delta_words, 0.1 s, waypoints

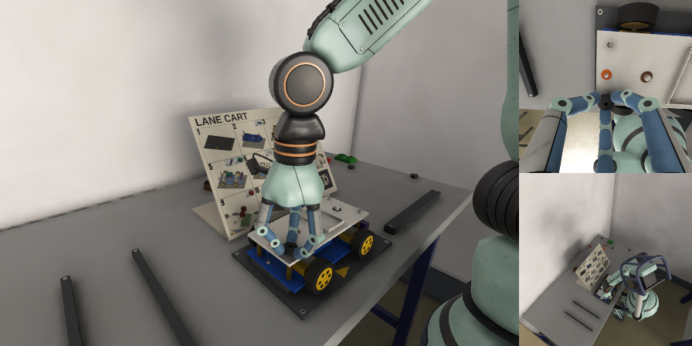R 49 264 348, 0 100 0, 97 0 23, 19, tips 0 -16 146, 15 9 146, -16 9 146. Base. Camera 360, 0 37 93, 100 0 0

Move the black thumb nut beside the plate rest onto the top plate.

R down 2 near 1 ccw 3 open 2t500498500i502502500m498501500 B500500500
